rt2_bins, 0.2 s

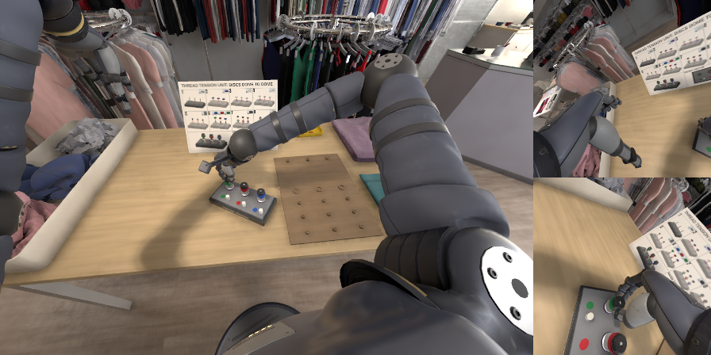R 548 -114 88, 0 1 -100, 97 22 0, 17, tips 16 31 124, 24 63 125, 6 64 125, -10 43 56, -22 42 51. L 608 48 378, 0 0 -100, -100 0 0, 96, tips 15 12 123, 21 -106 124, 4 -106 125, -13 -107 122, -28 -104 102. Base. Camera 119 -37 545, 59 -32 -74, -47 -88 0

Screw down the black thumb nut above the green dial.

0 128 128 128 127 128 65 247 127 126 128 128 129 128 128 129 129 128 128 128 128 128 128 128 128 128 128 128 128 0 128 128 128 128 128 128 128 128 128 128 128 128 128 128 128 128 128 128
